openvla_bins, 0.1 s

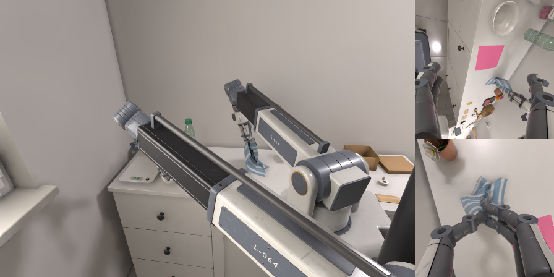R 195 -3 1123, 34 86 38, -33 49 -81, 0, tips 0 -7 143, 12 8 145, -12 7 145. L -132 65 851, 33 51 79, -10 -82 57, 126, tips 0 75 145, 12 -74 147, -12 -74 147. Camera 1478, -5 -89 -46

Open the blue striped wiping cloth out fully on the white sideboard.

124 129 130 127 129 127 1 128 128 128 128 128 128 128 128 128 128 128 128 128 128 128 255 128 128 128 128 128 128 128 128 128
